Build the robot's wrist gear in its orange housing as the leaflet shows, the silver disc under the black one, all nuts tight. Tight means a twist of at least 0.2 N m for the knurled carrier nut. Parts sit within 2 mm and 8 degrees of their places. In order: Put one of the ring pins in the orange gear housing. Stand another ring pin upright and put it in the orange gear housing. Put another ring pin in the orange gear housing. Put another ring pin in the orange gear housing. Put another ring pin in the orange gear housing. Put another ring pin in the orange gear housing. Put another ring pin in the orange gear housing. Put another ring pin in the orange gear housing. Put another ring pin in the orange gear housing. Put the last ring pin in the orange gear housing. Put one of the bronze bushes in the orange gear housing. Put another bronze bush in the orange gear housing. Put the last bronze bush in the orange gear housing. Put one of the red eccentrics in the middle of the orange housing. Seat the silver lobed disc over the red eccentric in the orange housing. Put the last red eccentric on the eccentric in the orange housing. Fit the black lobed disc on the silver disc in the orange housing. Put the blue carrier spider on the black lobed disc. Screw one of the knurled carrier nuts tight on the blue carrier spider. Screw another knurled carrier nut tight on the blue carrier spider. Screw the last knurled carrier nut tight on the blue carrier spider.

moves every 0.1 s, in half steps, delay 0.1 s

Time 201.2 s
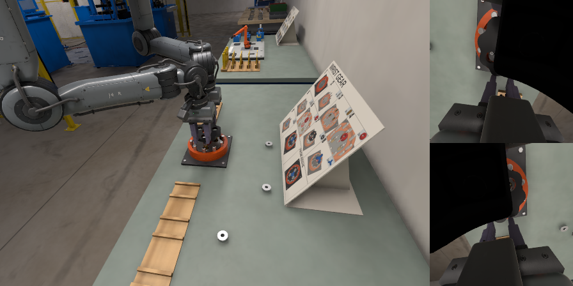C536 R481606395501600497598499482031e403543350 L486607426502600500402501518023e427543488

R504494514
hold
hold
R504508512 L498510487
R505522510506498496500 L501524485496500499500
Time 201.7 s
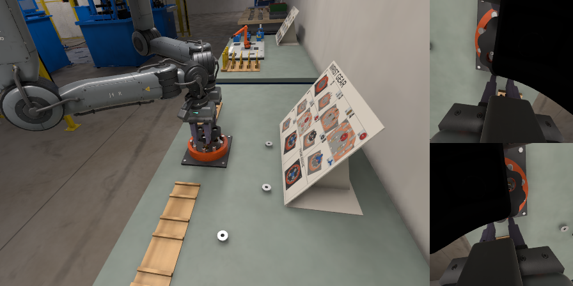C536 R481607395500600497598499482031e403543351 L486608426501600500402501518023e428543488

R507526511 L500526487
R504522512 L498522487
R502514511503500499500 L498516489
R502506513 L498510489
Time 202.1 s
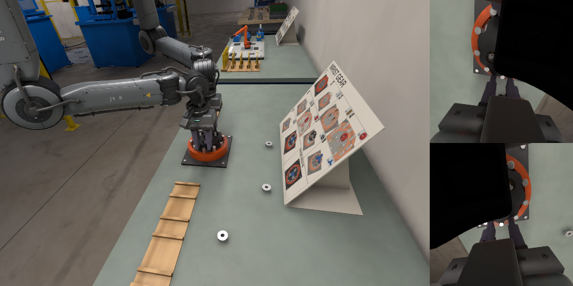C536 R481613395501600497598498482031e403543352 L487614426502600501402502517023e433543492

hold
R504498512
R504496512
hold
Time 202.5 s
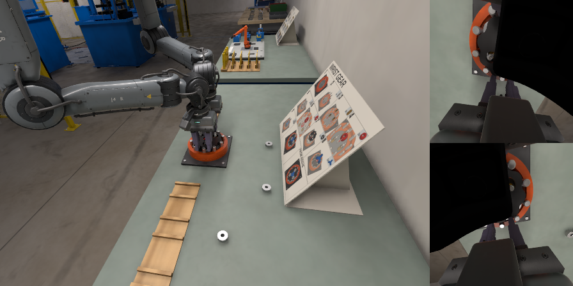C536 R481614395501600497598498482031e403543352 L486615426502600501402502517023e434543493

hold
R504500512 L498502489
R504504512 L498506489
R504502514 L499502489
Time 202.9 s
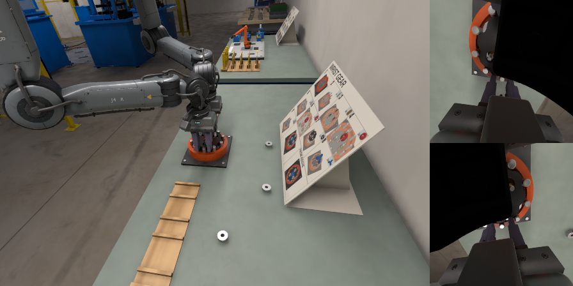C536 R481615395501600497598498482031e403543352 L486616426502600501402502517023e435543493

hold
hold
R502496511
R503496510 L498498493
R501496504 L499498497
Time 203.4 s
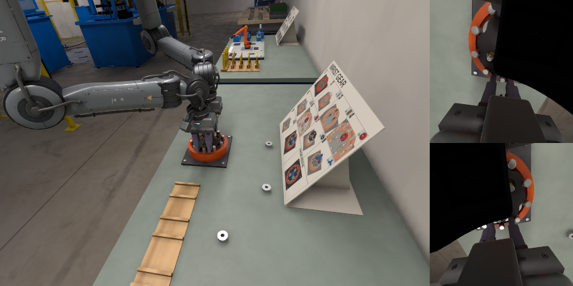C536 R481615395501600497598498482031e403543353 L487616426502600500402502517023e435543493

R500496500 L500498500
R501496498 L501498503
R499498496 L501498504
hold
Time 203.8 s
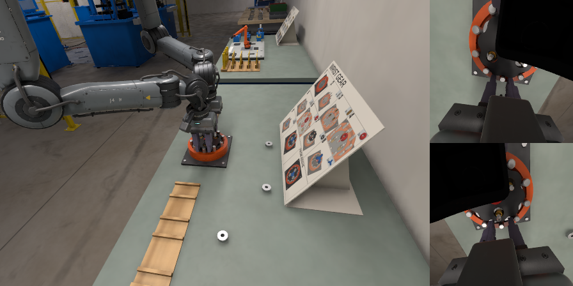C536 R481615394502600498598498482030e402543353 L487616426502600499402502518023e434543494

hold
hold
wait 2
R501486498 L502488501
R499476491500500500510 L506472502500498500500
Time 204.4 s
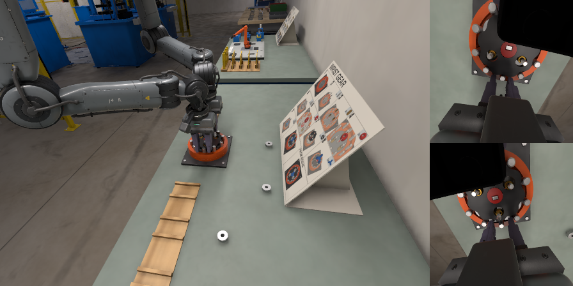C536 R481613394502600499598498482030e401543353 L487615426502600499402502518023e433543493

R492480468500502500500 L519450506500492500500
R486490442500504500500 L535432516500486500500
R482498418500508500500 L556432528500480500500
R479500400500508500500 L573442535502474501500
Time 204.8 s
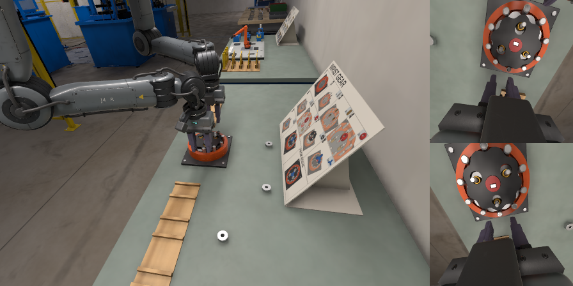C536 R479611385502600499598498480040e394542351 L493603429502600498401502510023e425544481

R479500396500508500500 L583462541501470503500
R479500394500508500500 L585482542501468503500
R479500394500508500500 L587494542502468501500
R477500393500510500500 L589498543501468498500
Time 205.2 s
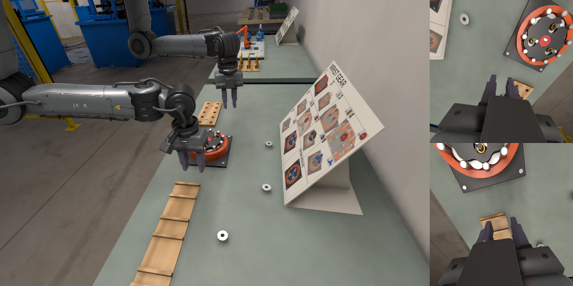C536 R474611361502600499597498474040e383539358 L510596438501600499401500487023e433544471

R477500393499510502500 L587498542501470498500
R477500393499508502500 L585498542502470501500
R477500393498508499500 L588498540502468501500
R477500393498508499500 L585498542500468500500
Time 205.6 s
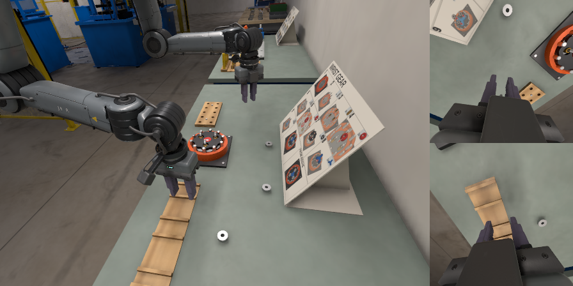C536 R469611337501600500595499468040e386539369 L530596447500600500407500464023e448542472

R477500393499508502500 L576498538500472500500
R477500393499510502500 L566500531503476499500
R478500391500510500500 L545506522503484499500
R477500393500508500500 L525512515500492500500
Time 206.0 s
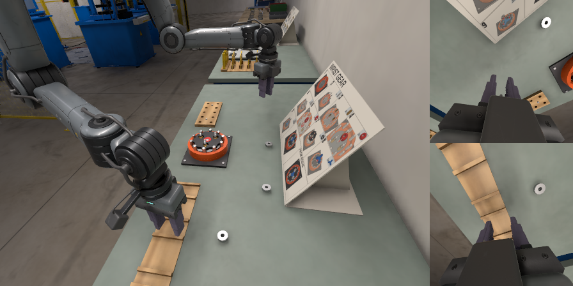C536 R464611313501600500592499461040e398542371 L546596455500600501416501445023e460539475

R477498393499508502500 L509518505
R476498390497508501500 L502518501
R477498395498508499500 L498512499
R480502404500508500500
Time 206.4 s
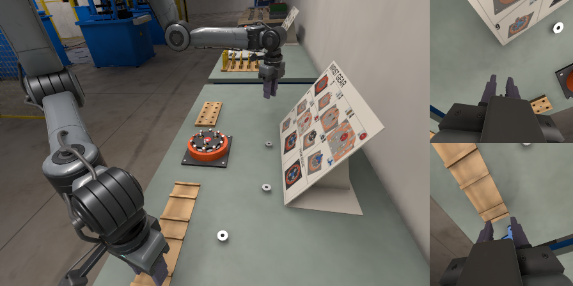C536 R458611287501600500589499455040e409544361 L548600457500600501417500444023e462539476

R486514430499506502500
R490526454497504501500e507498467
R494532481 L499500502500498500500
R499528497
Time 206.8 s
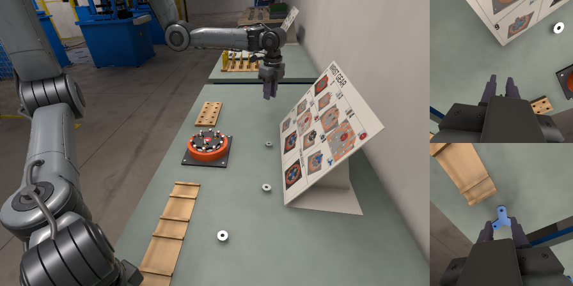C536 R456615275501600500588499452040e412544353 L547600457500600501417500444023e462539476

R500516500
R500506500
hold
hold
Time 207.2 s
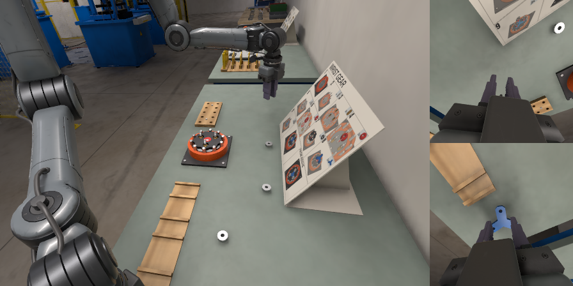C536 R456618275501600499588499452040e412544352 L548600457500600501418500443023e462539476

hold
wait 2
L501500498
hold
L501500498
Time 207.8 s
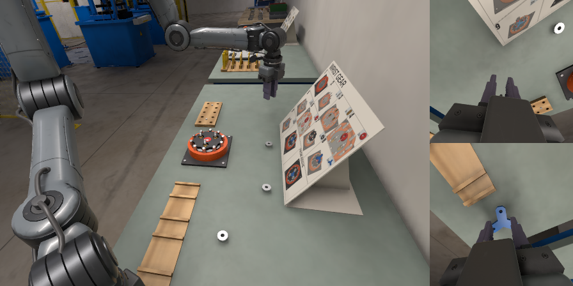C536 R456618275501600499588499452040e412544352 L548600456500600501418500443023e462539476

hold
hold
R506518506502502501500
R511536512504504501500
R508538509
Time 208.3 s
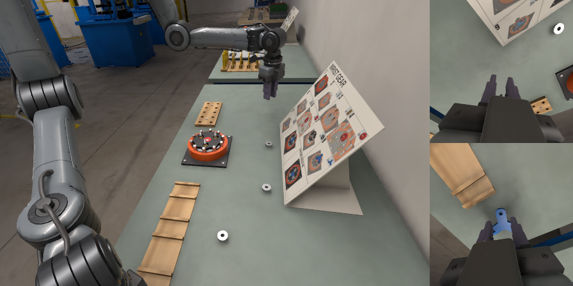C536 R457622277500600501587500451040e412544351 L548600456500600501418500443023e462539476

R501532503
R500518500
hold
hold
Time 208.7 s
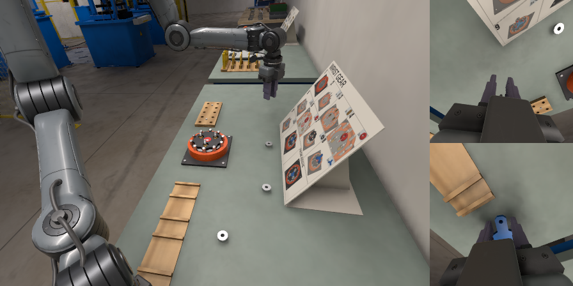C536 R458626277500600501587501450040e412543350 L548600456500600501418500443023e462539476

R500500500500500500460
hold
hold
hold
hold
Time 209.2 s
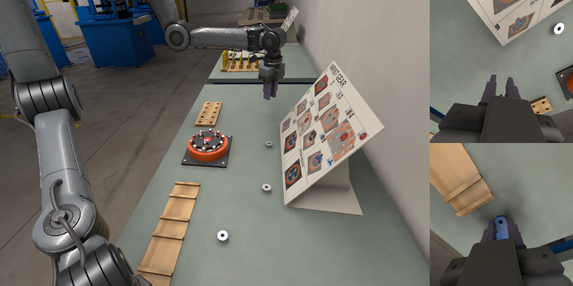C536 R458626277500600501587501450023e412543350 L548600456500600501418500443023e462539476

hold
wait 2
R501490509500502500500
R506478521500504500500
R510462539500506500500
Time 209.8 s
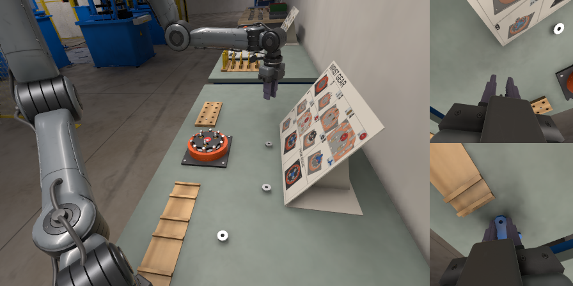C536 R458625279500600501586500450023e412544352 L548600456500600500418500443023e462539476

R513444555500508500500
R516434571500510500500
R518434578500512500500
R519446580500512500500
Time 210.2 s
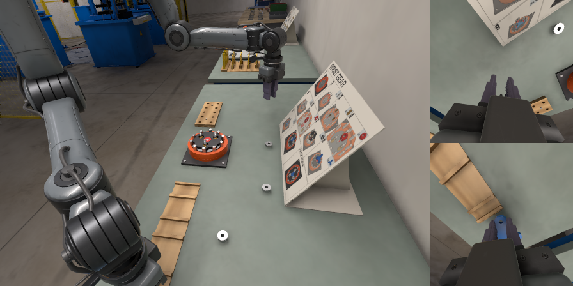C536 R461612292500600500583500444023e406544365 L548600456500600501418500443023e462539476

R521464581502512501500
R520482583502512501500
R518494582502512501500
R519500580500512500500
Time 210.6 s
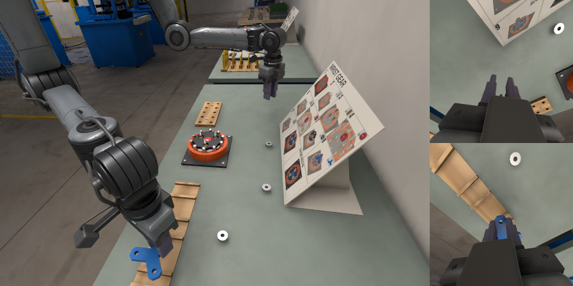C536 R466605312500600500576500435023e397542371 L548600456500600501418500443023e462539476

R522500579500512500500
R522500579500512500500
R519500580503512499500
R519500580503512499500
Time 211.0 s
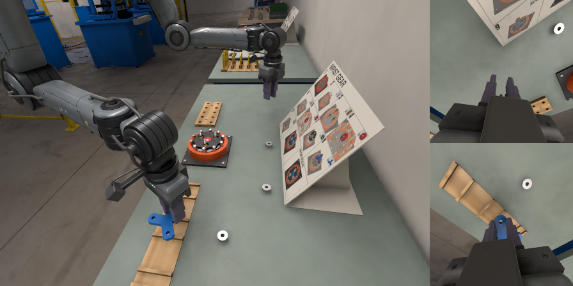C536 R470605330500600500570500428023e389540370 L548600456500600501418500443023e462539476

R521500581500514500500
R519500580500512500500
R519498580500512500500
R520500583502512501500
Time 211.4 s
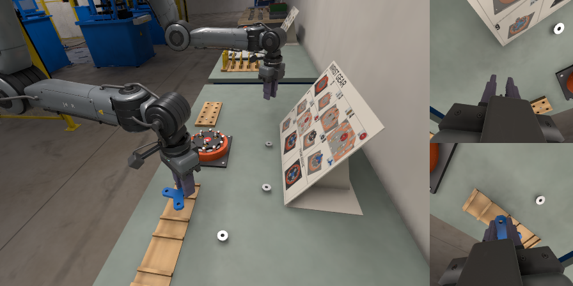C536 R474605346500600500563500422023e385540362 L548600456500600501418500443023e462539476

R521500581502512501500
R521500581501512498500
R519500580500512500500
R519498580502512501500
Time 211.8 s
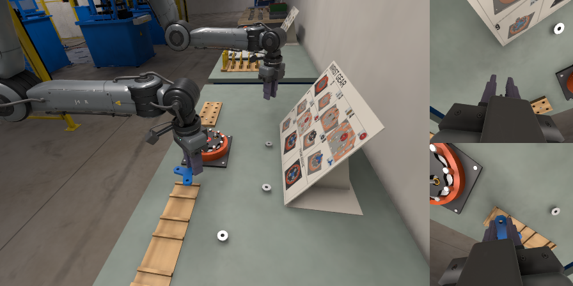C536 R478605365500600500555500417023e390541355 L548600456500600501418500443023e462539476

R519498580502512501500
R519500580500512500500
R520500579500512500500
R519498580502512501500
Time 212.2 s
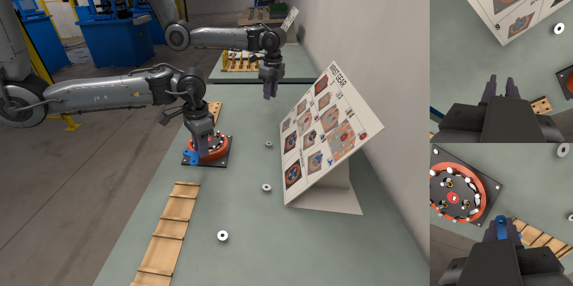C536 R482605383500600500547500412023e399543353 L548600456500600501418500443023e462539476

R520498583502512501500
R519500580500512500500
R518500576501512498500
R515500567501510498500
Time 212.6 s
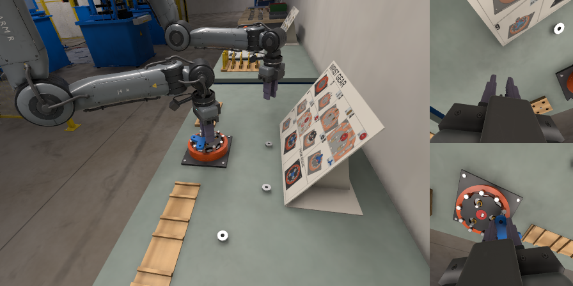C536 R486605401500600500539500408023e410544357 L548600456500600501418500443023e462539476

R512498553502508501500
R508500532
R505502516500502500500
R501508504
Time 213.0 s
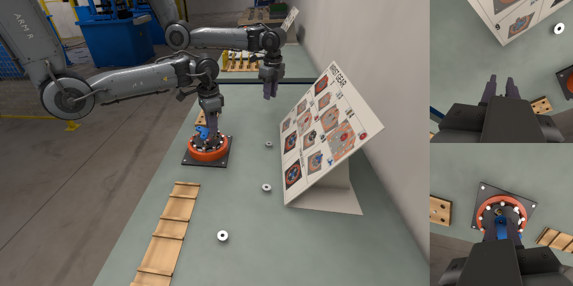C536 R489605411500600501534500406023e415544362 L548600456500600501418500443023e462539476

R500510500
R500508500
hold
hold
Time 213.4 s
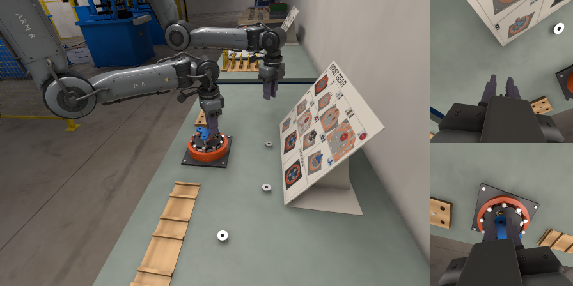C536 R489607411501600501533500406023e414544362 L548600456500600501418500443023e462539476

hold
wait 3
R501508498500498500500
R501514498
R500520500
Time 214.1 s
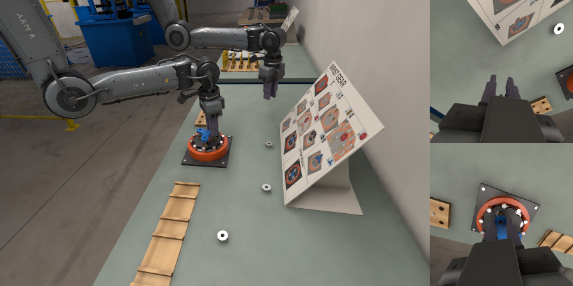C536 R489609411500600501534500406023e414544363 L548600456500600500418500443023e462539476

R500524500
R500522500
R500518500e497500516
hold
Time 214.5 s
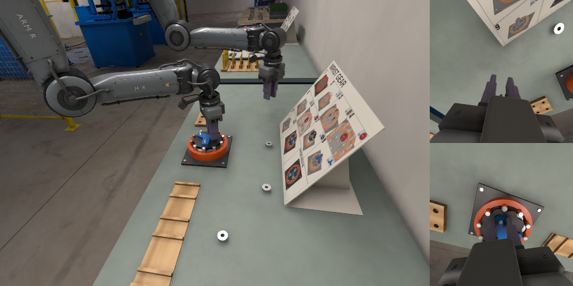C536 R489614410501600501534500406023e413544366 L548600456500600501418500443023e462539476

R500502500
hold
hold
R498502499500500500510
R498502499500500500509
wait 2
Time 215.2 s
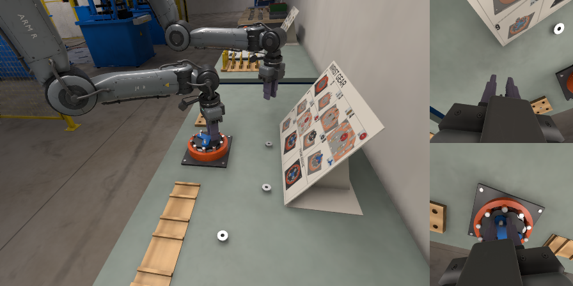C536 R489614411501600501534501406023e413544366 L548600456500600501418500443023e462539476

hold
hold
hold
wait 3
R502484501
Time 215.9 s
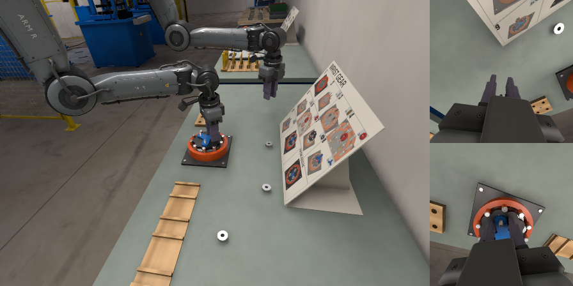C536 R489614411501600501534500406032e413544366 L548600456500600501418500443023e462539476

R501468498500500500508
R502458488
R502458475
R504474446500498500500
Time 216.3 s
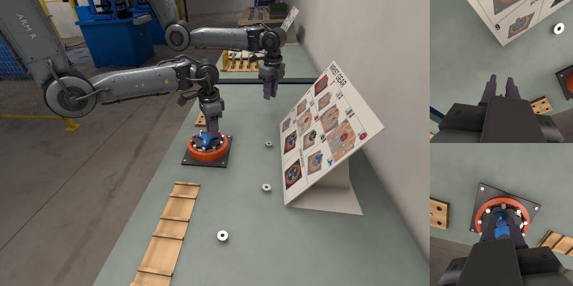C536 R489605408501600501534500406040e414544361 L548600456500600500418500443023e462539476

R504492419
R502500401499498502500
R503500393499496502500
R506500390500496500500
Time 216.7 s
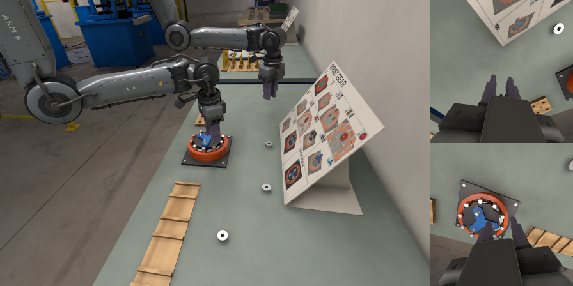C536 R490604387500600501536501407040e406544356 L548600456500600500418500443023e462539476

R506500390
R505500392498498499500
R506502390498496499500
R506500390498496499500
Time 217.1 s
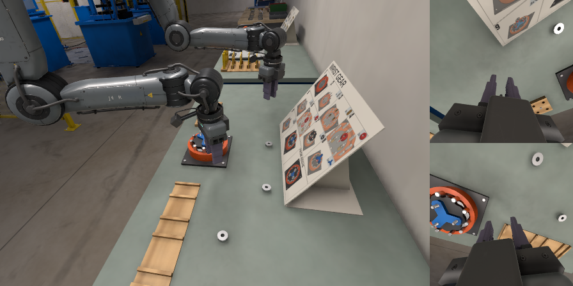C536 R491604362501600501539501408040e402543358 L548600456500600500418500443023e462539476

R505500392
R506500390497498501500
R505502392499496502500
R504510394500496500500
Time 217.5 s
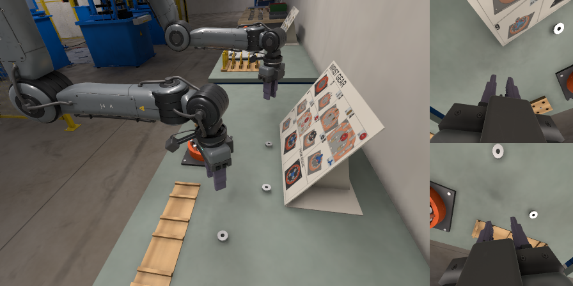C536 R493605338500600501541501409040e406544360 L548600456500600500418500443023e462539476

R506522403
R504544427498498499500
R503560454
R500552481
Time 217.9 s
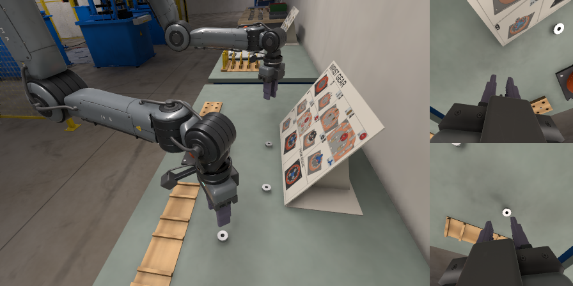C536 R493612322500600501543501409040e413544360 L548600456500600500418500443023e462539476

R501534496
R502516501
R500506500
hold
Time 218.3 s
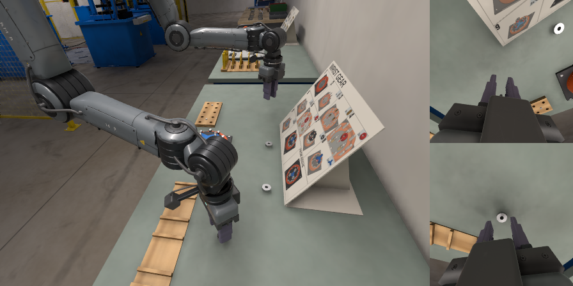C536 R494618321500600500542500409040e414544359 L548600456500600501418500443023e462539476

hold
hold
R504516501
R506532502
R504534501
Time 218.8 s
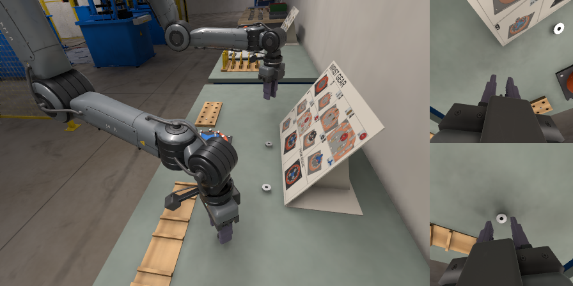C536 R494621321500600500542500409040e415544359 L548600456500600501418500443023e462539476

R502528501
R500516500
hold
hold
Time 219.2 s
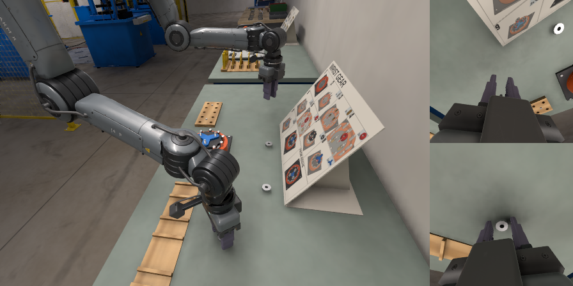C536 R494626321500600500542500409040e417544359 L548600456500600501418500443023e462539476

R500500500499500502460
hold
hold
hold
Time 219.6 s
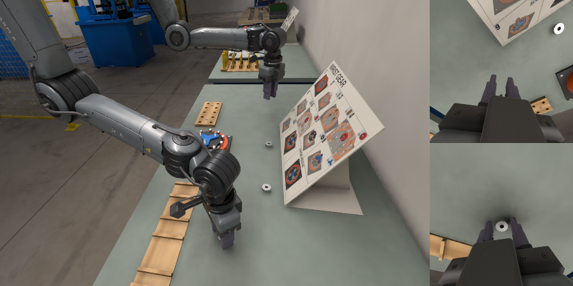C536 R494626321499600500542500409035e417544359 L548600456500600501418500443023e462539476

hold
hold
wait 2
R498484512501484498500
R497464527501466498500
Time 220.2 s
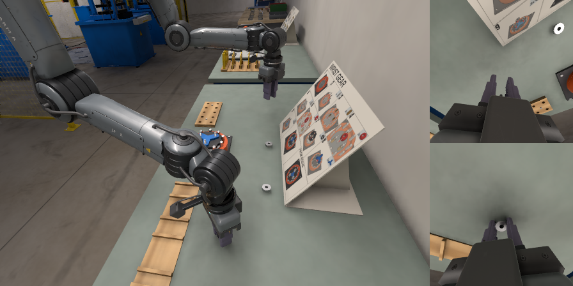C536 R494624322500600500547500412025e416544359 L548600456500600500418500443023e462539476

R492440548500440500500
R490418566500416500500
R486422580500402500500
R486438584502398501500
